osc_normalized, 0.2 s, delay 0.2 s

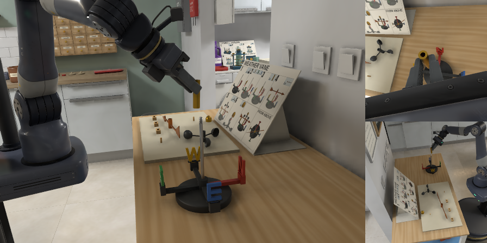R 401 -408 279, 71 8 -70, 13 -99 3, 14. Base. Camera 133 -980 399, 37 88 -30, 91 -40 -5

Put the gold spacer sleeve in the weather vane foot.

[0.000, 0.001, -0.021, -0.001, -0.007, 0.004, 1.00, 0.000, 0.000, 0.000]
